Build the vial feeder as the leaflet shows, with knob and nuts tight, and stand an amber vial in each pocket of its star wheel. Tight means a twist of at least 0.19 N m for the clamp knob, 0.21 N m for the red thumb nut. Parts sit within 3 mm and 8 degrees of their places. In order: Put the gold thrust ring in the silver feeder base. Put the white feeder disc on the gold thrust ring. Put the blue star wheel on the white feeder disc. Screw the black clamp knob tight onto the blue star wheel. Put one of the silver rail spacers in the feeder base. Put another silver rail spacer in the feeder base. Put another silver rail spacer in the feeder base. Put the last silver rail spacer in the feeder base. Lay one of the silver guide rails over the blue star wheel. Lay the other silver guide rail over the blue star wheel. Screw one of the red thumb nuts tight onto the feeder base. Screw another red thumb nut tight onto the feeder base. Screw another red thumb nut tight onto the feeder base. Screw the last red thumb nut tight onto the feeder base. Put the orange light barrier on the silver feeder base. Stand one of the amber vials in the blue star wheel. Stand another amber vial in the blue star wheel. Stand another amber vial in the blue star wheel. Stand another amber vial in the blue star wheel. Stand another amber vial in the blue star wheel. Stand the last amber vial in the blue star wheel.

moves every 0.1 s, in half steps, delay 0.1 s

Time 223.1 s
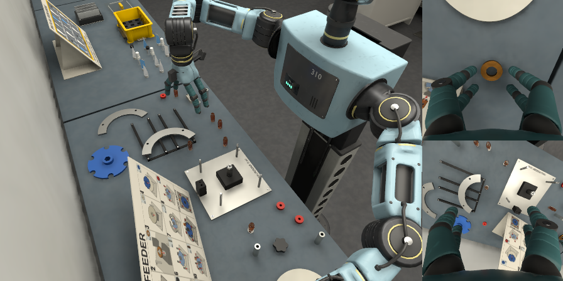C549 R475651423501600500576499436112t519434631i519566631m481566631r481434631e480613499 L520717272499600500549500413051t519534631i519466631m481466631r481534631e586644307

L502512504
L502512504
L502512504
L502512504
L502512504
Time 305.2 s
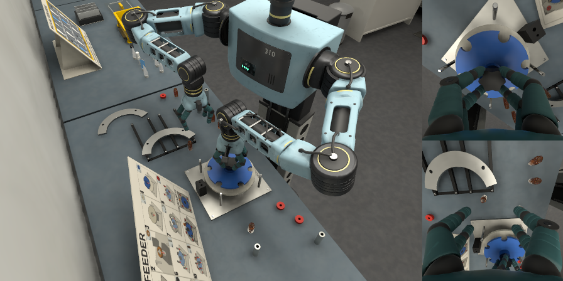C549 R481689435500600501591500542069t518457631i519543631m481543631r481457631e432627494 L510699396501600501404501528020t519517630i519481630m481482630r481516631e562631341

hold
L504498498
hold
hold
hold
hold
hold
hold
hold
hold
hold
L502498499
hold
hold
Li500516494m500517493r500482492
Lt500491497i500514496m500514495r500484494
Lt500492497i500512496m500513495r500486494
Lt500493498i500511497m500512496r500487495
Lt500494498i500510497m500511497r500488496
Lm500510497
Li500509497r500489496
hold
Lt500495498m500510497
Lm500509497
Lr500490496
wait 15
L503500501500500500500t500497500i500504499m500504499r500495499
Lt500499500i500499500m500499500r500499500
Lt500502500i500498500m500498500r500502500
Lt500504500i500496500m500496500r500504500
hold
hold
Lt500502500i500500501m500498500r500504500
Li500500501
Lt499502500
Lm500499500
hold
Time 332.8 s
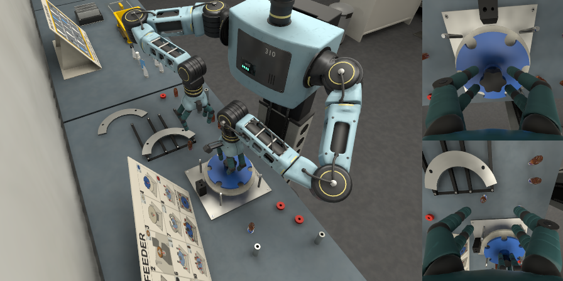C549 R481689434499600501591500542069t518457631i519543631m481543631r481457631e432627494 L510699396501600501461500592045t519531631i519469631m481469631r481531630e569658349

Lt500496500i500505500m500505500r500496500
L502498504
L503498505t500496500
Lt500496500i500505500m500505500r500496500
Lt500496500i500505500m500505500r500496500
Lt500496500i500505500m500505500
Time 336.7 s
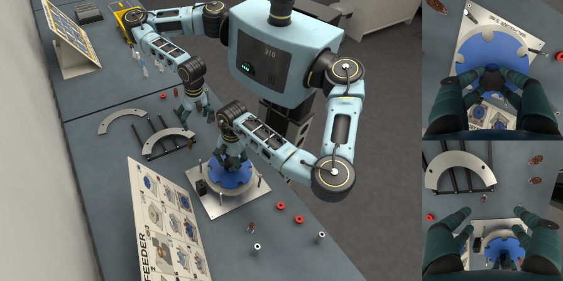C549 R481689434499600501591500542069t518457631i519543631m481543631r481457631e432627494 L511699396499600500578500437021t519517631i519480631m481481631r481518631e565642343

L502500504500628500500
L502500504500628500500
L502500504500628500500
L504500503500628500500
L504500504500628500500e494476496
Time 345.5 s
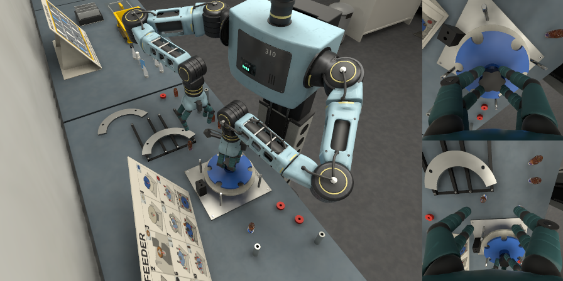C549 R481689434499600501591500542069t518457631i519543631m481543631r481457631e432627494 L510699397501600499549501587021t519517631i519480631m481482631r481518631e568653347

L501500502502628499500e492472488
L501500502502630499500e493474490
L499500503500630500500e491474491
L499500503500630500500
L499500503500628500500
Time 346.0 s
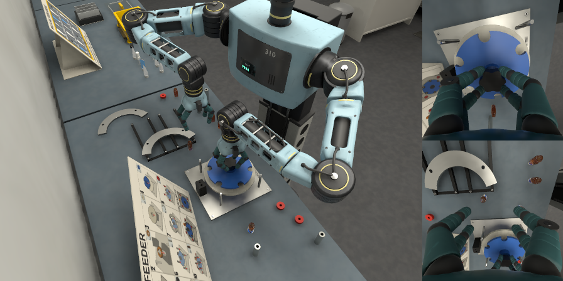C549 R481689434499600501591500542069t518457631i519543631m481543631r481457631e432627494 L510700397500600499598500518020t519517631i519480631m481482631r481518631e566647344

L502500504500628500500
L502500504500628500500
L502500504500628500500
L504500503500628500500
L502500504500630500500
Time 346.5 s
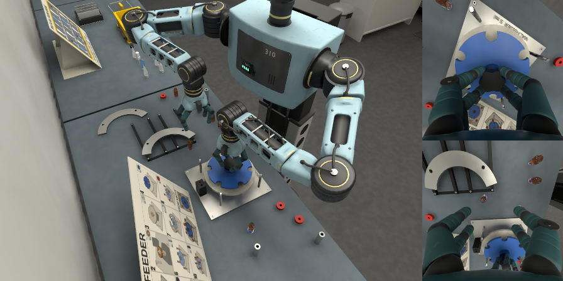C549 R481689434499600501591500542069t518457631i519543631m481543631r481457631e432627494 L511700396499600499578500437020t519517631i519480631m481482631r481519631e565643343

L502502504500630500500e491474496
L502502504500630500500
L502500504500628500500
L502500504500628500500
L502500504500628500500
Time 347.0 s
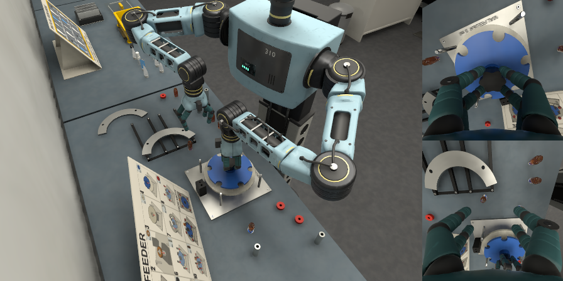C549 R481689434499600501591500542069t518457631i519543631m481543631r481457631e432627494 L511700396499600500501500400020t519517631i519481631m481482630r481519631e564638342

L504500503500628500500
L504500503500628500500
L504500503500630500500
L504500503500630500500e494476496
L504500503500630500500e494476496
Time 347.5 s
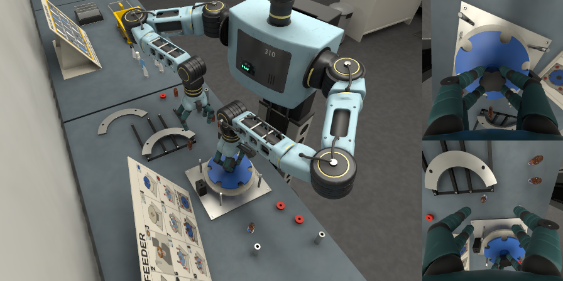C549 R481689434500600501591500542069t518457631i519543631m481543631r481457631e432627494 L510700395500600501424500435020t519517631i519481631m481482630r481519631e563635342

L504500503500628500500e495476498
L505500502500622500500
L504500503500590500500
hold
hold
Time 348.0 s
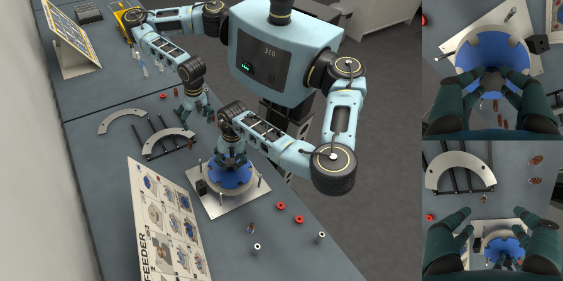C549 R481689434500600501591500542069t518457631i519543631m481543631r481457631e432627494 L510700396501600501400500507020t519517631i519481631m481482630r481519631e562630341

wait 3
Lt500496499i500506499m500505499r500493498
Lt500499500i500502500m500502500r500498500
L504500500t500501500i500499500m500499500r500501500
Lt500503500i500497500m500497500r500503500
Lt500505500i500495500m500495500r500505500
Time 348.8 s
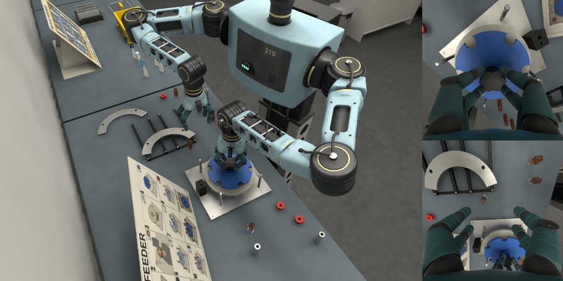C549 R481689434500600501591500542069t518457631i519543631m481543631r481457631e432627494 L510700396501600501401500513022t519518631i519480631m481482631r481520631e562630341

L503500501t500512500i500489500m500489500r500511500
Lt499512500i500492500r500510500
Lt499507500r500506500
hold
Lt500499500
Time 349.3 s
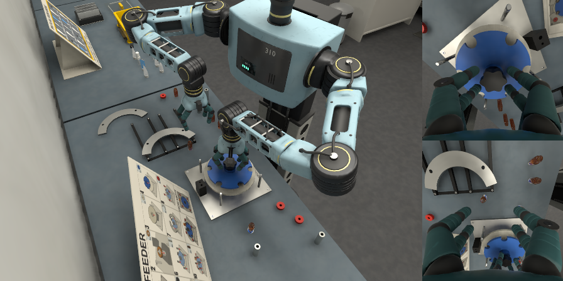C549 R481689434500600501591500542069t518457631i519543631m481543631r481457631e432627494 L510700396501600501401501512044t518531631i519470631m481471631r481530631e562630341

L503500501500494500500
L503500501500458500500
L503498501500416500500
L501500502498382501500
L501500502498366501500
L501500502500360500500e503518501
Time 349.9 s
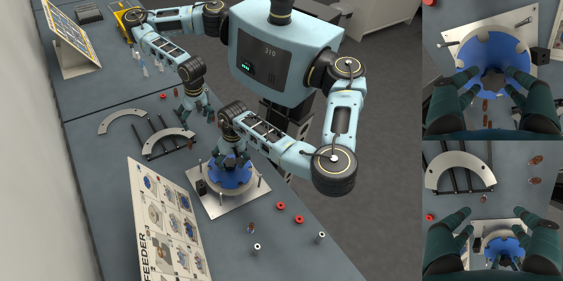C549 R481689434499600501591500542069t518457631i519543631m481543631r481457631e432627494 L510700396500600501405500470044t518530631i519470631m481470631r481530631e562632341

L503500501500358500500
L502500499500358500500
L502498499500358500500
L500500500500358500500
L500498500500358500500
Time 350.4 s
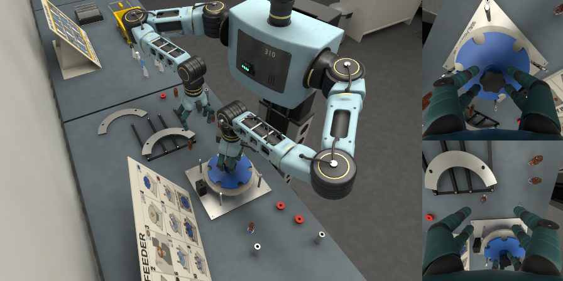C549 R481689434500600501591500542069t518457631i519543631m481543631r481457631e432627494 L511700396499600501470500405044t518530631i519470631m481470631r481530631e563636342

L501498502500358500500
L501498502500358500500
L504500503500358500500e504520504
L503500501500358500500
L503500501500358500500
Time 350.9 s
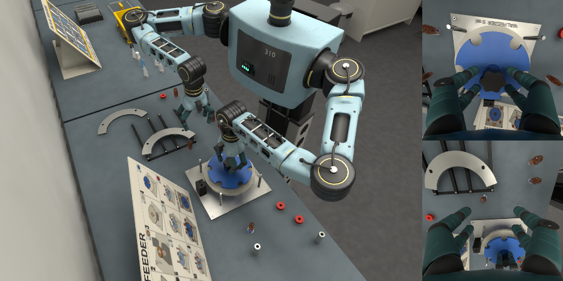C549 R481689434500600501591500542069t518457631i519543631m481543631r481457631e432627494 L511700396499600500562500421044t518530631i519470631m481470631r481530631e564641343

L503500501500358500500
L501500502500358500500
L501500502500358500500
L501500502498358501500
L503500501498358501500
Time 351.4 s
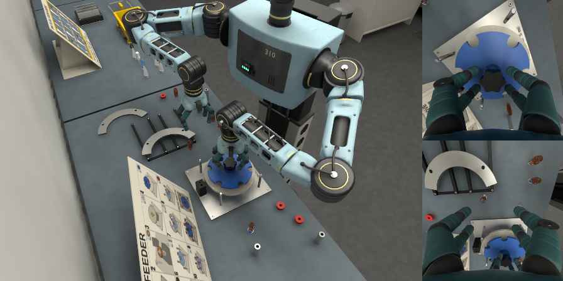C549 R481689434500600501591500542069t518457631i519543631m481543631r481457631e432628494 L510700397500600499600500496044t518530631i519470631m481470631r481530631e566646344

L503500501498358501500e509524509
L502500499500364500500e509522509
L502500499500400500500
L501500502500442500500
hold
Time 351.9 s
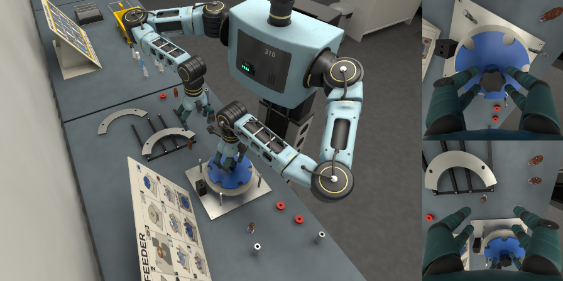C549 R481689434499600501591500542069t518457631i519543631m481543631r481457631e432627494 L510700397501600500560500580044t518530631i519470631m481470631r481530631e567651346

hold
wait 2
Lt500495500i500505500m500505500r500495500
hold
Lt500495500i500505500r500495500
Lt500495500i500505500m500505500r500495500
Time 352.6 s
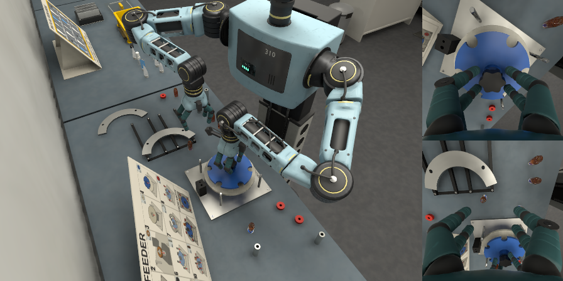C549 R481689434499600501591500542069t518457631i519543631m481543631r481457631e432627494 L510700397501600499555500583038t518527631i519473631m481473631r481528631e567651346

Lt500495500i500505500m500505500r500495500
Lt500495500i500505500r500495500
Lt500495500i500505500m500504500r500495500
Lt500495500i500505500m500504500r500495500
Lt500495500i500505500m500504500r500495500
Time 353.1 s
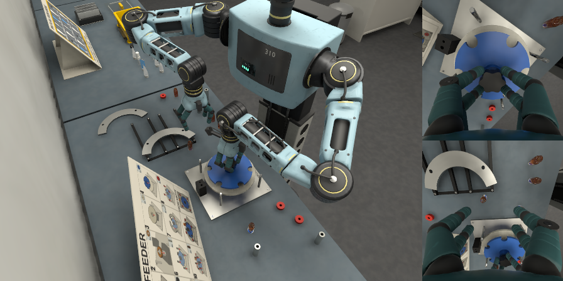C549 R481689434499600501591500542069t518457631i519543631m481543631r481457631e432627494 L510700397501600499556500583024t518520631i519479631m481479631r481521631e567651346

Lt500499500i500501500m500501500r500499500
Lt500496498i500506498m500505498r500495498
L502500499t500494498i500509497m500509497r500492497
Lt500494498
hold
Lm500507498
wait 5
L503498501500526500500
L503498501500554500500
L503498501500578500500
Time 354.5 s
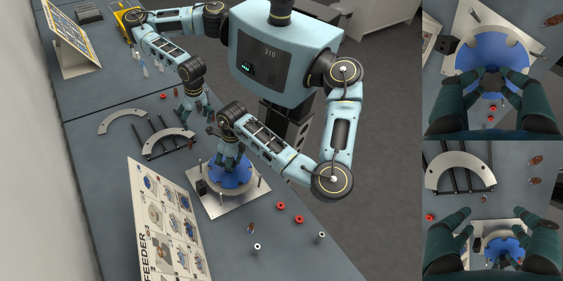C549 R481689434500600501591500542069t518457631i519543631m481543631r481457631e432627494 L510700397501600499560500580020t519518631i519481631m481481631r481519631e567651346

L503498501501588502500
L503498501501592502500
L503498501501592502500
L503500501500592500500e494476492
L503498501500592500500
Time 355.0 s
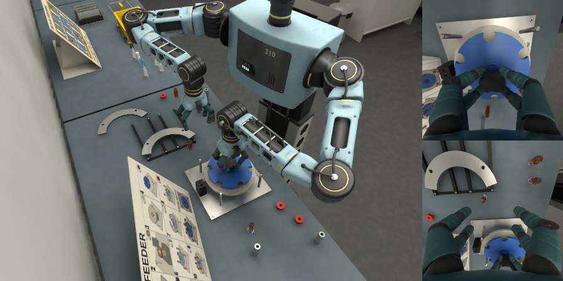C549 R481689434499600501591500542069t518457631i519543631m481543631r481457631e432627494 L510700397500600499592500538020t519517631i519481631m481481631r481519631e567649345

L503498501500592500500
L503498501500592500500
L501498502500592500500
L501498502500592500500
L501498502500592500500
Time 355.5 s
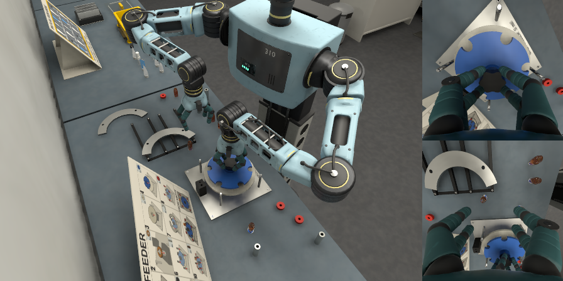C549 R481689434499600501591500542069t518457631i519543631m481543631r481457631e432627494 L511700397500600499596500471020t519517631i519481631m481481631r481519631e566645344

L501498502500592500500
L501498502500590500500
L501498502500590500500
L501498502500592500500
L501498502500592500500e493478495
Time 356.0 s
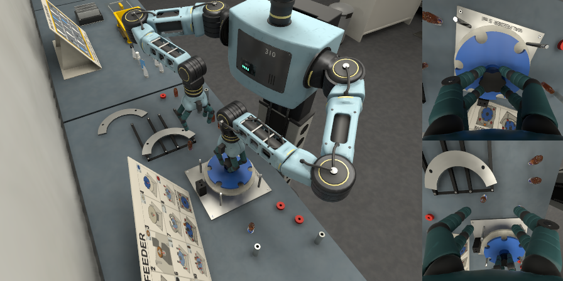C549 R481689434499600501591500542069t518457631i519543631m481543631r481457631e432627494 L511700396499600500566500425020t519517631i519481631m481481631r481519631e565642343

L501498502500592500500
L501498502500592500500
L501498502500592500500
L501500502500592500500
L501498502500592500500
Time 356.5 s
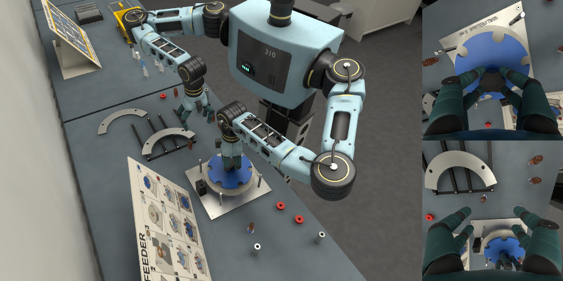C549 R481689434499600501591500542069t518457631i519543631m481543631r481457631e432628494 L511700396499600500503500400020t519517631i519481631m481481631r481519631e563638342

L501498502500592500500
L501498502500592500500
L501498502500590500500
L501498502500590500500
L504498503500592500500e496480497
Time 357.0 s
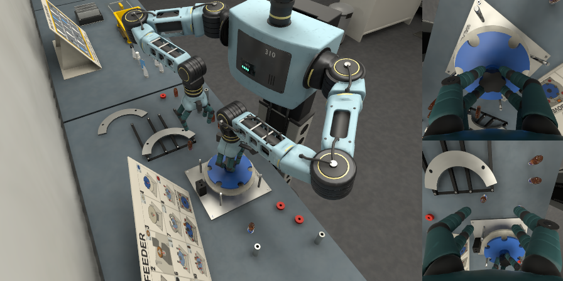C549 R481689434499600501591500542069t518457631i519543631m481543631r481457631e432628494 L511700395500600501444501417020t519517631i519481631m481481631r481519631e563636342

L504498503500592500500
L504498503500592500500
L502498504500592500500
L502498504501592502500
L502498504500592500500
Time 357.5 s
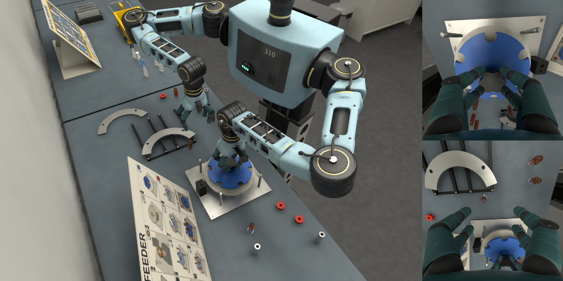C549 R481689434500600501591500542069t518457631i519543631m481543631r481457631e432627494 L510700395500600501406501465020t519517631i519481631m481481631r481519631e562633341

L504498503500592500500
L504498503500592500500
L504498503500592500500
L504498503500592500500
L504498503500588500500e494482501
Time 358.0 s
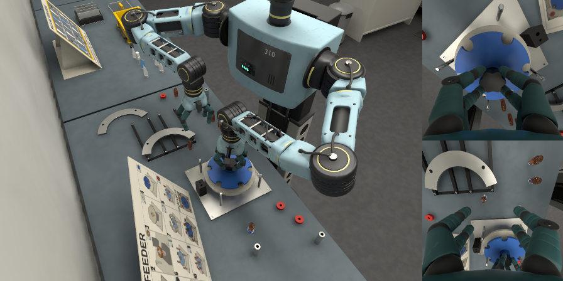C549 R481689434500600501591500542069t518457631i519543631m481543631r481457631e432627494 L510700395501600501404501527020t519517631i519481631m481481631r481519631e562630341

L504498503500576500500
L504498503501562502500
L503498505501550502500
Re498500501 L503498510501544502500e471418508
L503498510500534500500e437324539
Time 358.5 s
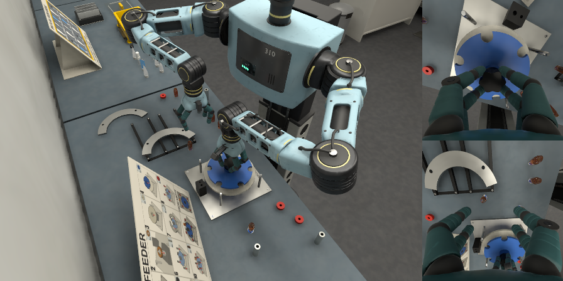C549 R481689434500600501591500542069t518457631i519543631m481543631r481457631e432627494 L510700396501600501426500567020t519517631i519481631m481481631r481519631e561628341

L504498503e436310550
L504498500499506498500e457364544
Le483436524
hold
L504498498
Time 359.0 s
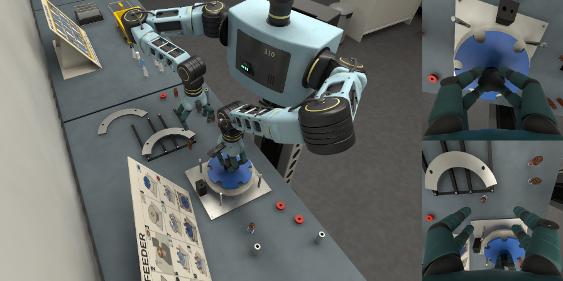C549 R481689435500600501591500542069t518457631i519543631m481543631r481457631e432627494 L509700396501600500435500576020t519516631i519479631m481481631r481517630e552602347

Lt499497499i501511496m501508498r501494498
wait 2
Lt500497499i500506498m500504499r500495499
Lt500499500i500501500m500501500r500499500
Lt500501500i500498500m500498500r500501500
Lt500504500i500496500m500496500r500504500
Lt500508500i500493500m500493500r500507500
Lt500513500i500489500m500489500r500512500
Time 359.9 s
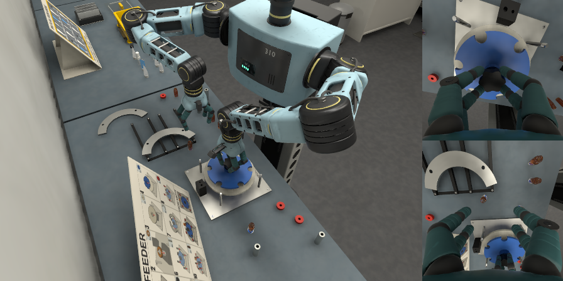C549 R481689434500600501591500542069t518457631i519543631m481543631r481457631e432627494 L510700396501600501434500576024t519519631i519478631m481480631r481520631e552601348

Lt500510500i500493500m500492500r500508500
Lt500505500
hold
hold
L503500501500486500500
L503500501500446500500
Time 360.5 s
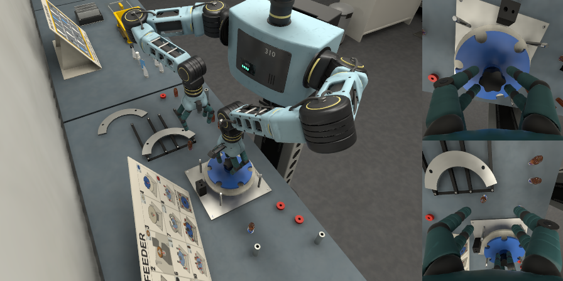C549 R481689434500600501591500542069t518457631i519543631m481543631r481457631e432627494 L510700396501600501434500576044t519530631i519470631m481470631r481530631e552601348

L503500501500402500500e500500500
L503498501500370500500
L503498501500356500500
L502498499500352500500e498500501
L500500500500350500500e496500502
